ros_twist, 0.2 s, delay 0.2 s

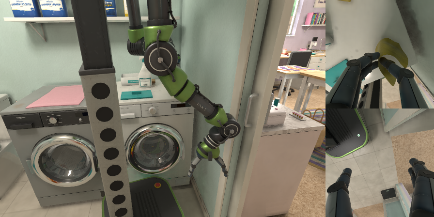R 254 -287 731, 7 -3 -100, 94 -34 8, 126, tips 0 -75 146, 12 74 147, -12 74 147. L 396 440 981, -2 2 -100, 69 -72 -3, 0, tips 0 7 146, 12 -7 147, -12 -7 147. Base. Camera -101 -761 1282, 29 87 -41, 95 -33 -2

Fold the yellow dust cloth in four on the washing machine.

right_twist: {linear: {x: 0.000, y: 0.000, z: 0.000}, angular: {x: 0.00, y: 0.00, z: 0.00}}
right_gripper: {position: 0.126}
right_thumb: {thumb_x: 0.000, thumb_y: 0.000, thumb_z: 0.000}
right_index: {index_x: 0.000, index_y: 0.000, index_z: 0.000}
right_middle: {middle_x: 0.000, middle_y: 0.000, middle_z: 0.000}
left_twist: {linear: {x: 0.005, y: -0.015, z: -0.008}, angular: {x: -0.18, y: -0.22, z: 0.39}}
left_gripper: {position: 0.000}
left_thumb: {thumb_x: 0.000, thumb_y: 0.000, thumb_z: 0.000}
left_index: {index_x: 0.000, index_y: 0.000, index_z: 0.000}
left_middle: {middle_x: 0.000, middle_y: 0.000, middle_z: 0.000}
cmd_vel: {linear: {x: 0.000, y: 0.000}, angular: {z: 0.00}}
